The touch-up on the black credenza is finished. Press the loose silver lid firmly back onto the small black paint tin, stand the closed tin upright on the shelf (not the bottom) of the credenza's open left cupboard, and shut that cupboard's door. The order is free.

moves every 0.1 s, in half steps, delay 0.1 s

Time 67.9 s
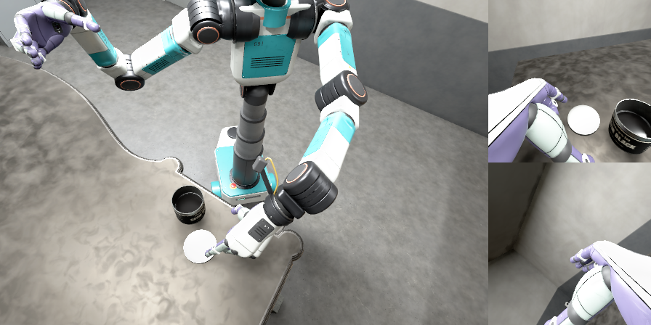C556 R427566361579493439438491422093t515490622i521603619m504605623r487605619l472601598e406647442 L497632298451583526548501588061t515507622i516399619m506464587r491469578l482468570e567604379

hold
L496502500500496500500
L490508499500492500500
L484514495500486500500
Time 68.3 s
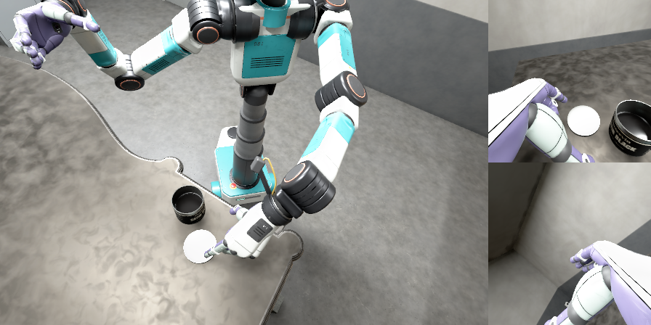C556 R427566361579493439438491422093t515490622i521603619m504605623r487605619l472601598e406647442 L496632298450583525546501589061t515507622i516399619m506464587r491469578l482468570e567604379

L479518494500482500500e506500500
L477520492500480500500e504492500
L477522492500478498500e500494502
L475522494500480498500e496494502
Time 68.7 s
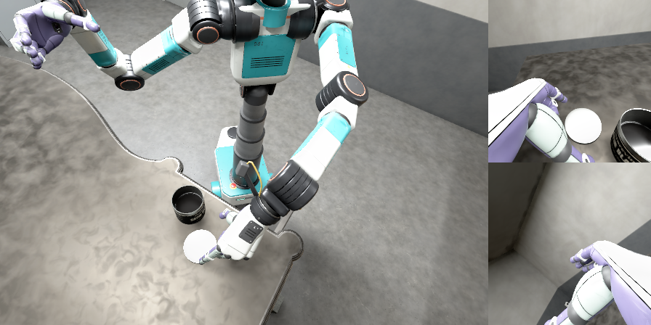C556 R427566361579493439438491422093t515490622i521603619m504605623r487605619l472601598e406647442 L491637296448583519533500594061t515507622i516399619m506464587r491469578l482468570e568605379

L479518494500482500500e492494501
L484514495500486500500e492496503
L490508497500490500500
L494504498500494500500
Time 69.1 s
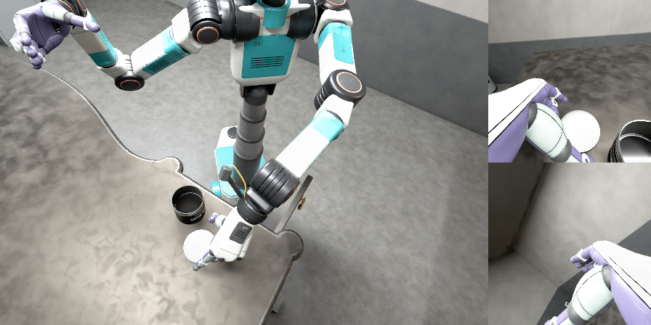C556 R427566361579493439438491422093t515490622i521603619m504605623r487605619l472601598e406647442 L487641294446583512522500598061t515507622i516399619m506464587r491469578l482468570e566604379

hold
hold
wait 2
L500500500
L498504500
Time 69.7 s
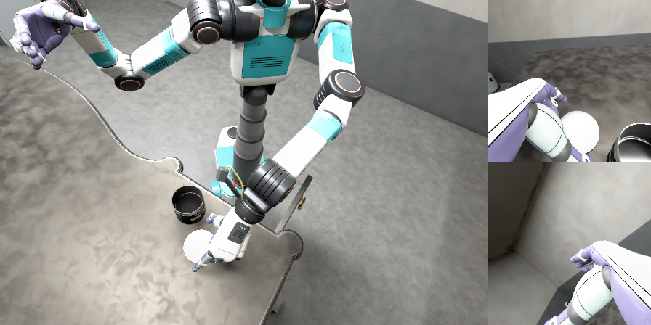C556 R427566360579493439438491422093t515490622i521603619m504605623r487605619l472601598e406647441 L486641294446583511520500598061t515507622i516399619m506464587r491469578l482468570e566603379

L496508502
L496508502
L496508500
L496510500
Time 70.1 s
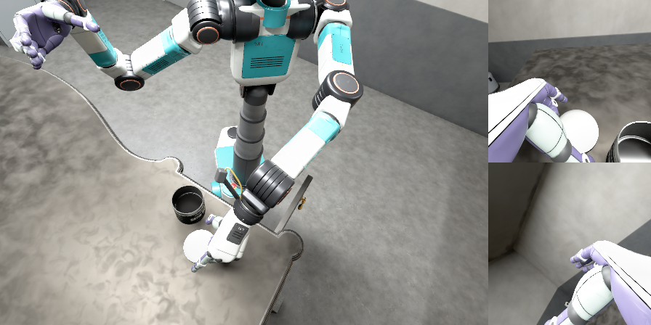C556 R427566361579493439438491422093t515490622i521603619m504605623r487605619l472601598e406647441 L486643294446583511520500598061t515507622i516399619m506464587r491469578l482468570e565604379

L494510502
L498510500
L500510500
L500510500
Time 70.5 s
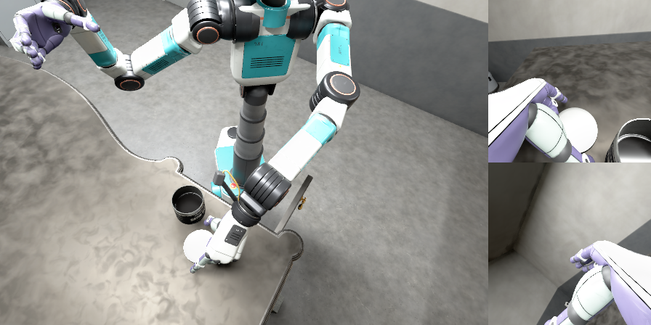C556 R427566361579493439438491422093t515490622i521603619m504605623r487605619l472601598e406647441 L485645294446583511520500598061t515507622i516399619m506464587r491469578l482468570e563605379

L500510500
L502510500
L500510502
L500498502t499500500
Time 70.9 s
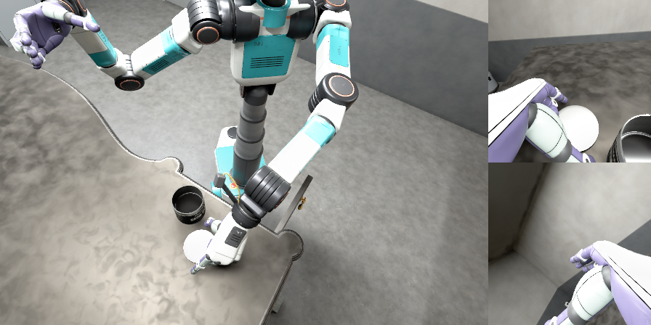C556 R427566361579493439438491422093t515490622i521603619m504605623r487605619l472601598e406647441 L485647294446583511520500598061t516507622i516399619m506464587r491469578l482468570e563607380

hold
L498498500
hold
hold
hold
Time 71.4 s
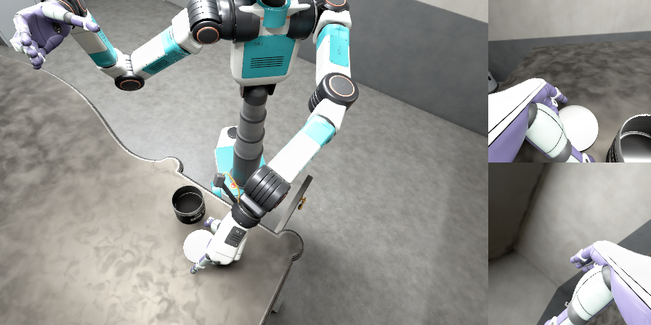C556 R427566361579493439438491422093t515490622i521603619m504605623r487605619l472601598e406647441 L485647294446583511520500598061t515507622i516399619m506464587r491469578l482468570e563607380

L500498500t500497500
L500496500t500494500i500503501
Lt500491500i500506502
Lt500489500i500508502
Lt499489500i499509502
Lt499489500i499509502
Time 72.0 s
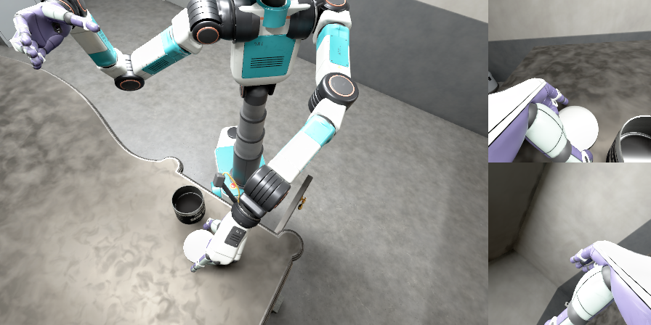C556 R427566361579493439438491422093t515490622i521603619m504605623r487605619l472601598e406647441 L485647294446583511520500598050t516499622i516404621m506464587r491469578l482468570e563606380

Lt500495500i500501500
Lt501485500i501514502m500500498r500501498l501500499
Lt502468495i502532500m500502496r500501496l501501496
Lt503455489i504547495m500502496l502501496
